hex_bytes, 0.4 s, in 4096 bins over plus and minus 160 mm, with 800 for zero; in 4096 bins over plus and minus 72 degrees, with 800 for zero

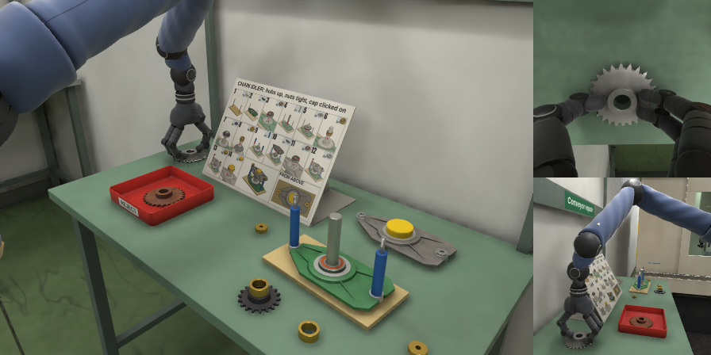R -251 553 1317, 0 100 0, -74 0 -67, 46, tips 0 -35 158, 15 34 159, -15 33 159. Base. Camera 562, 0 44 90, 100 0 0

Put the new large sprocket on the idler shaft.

80080580A800800800D558008917FC80076A80680076E807800800800
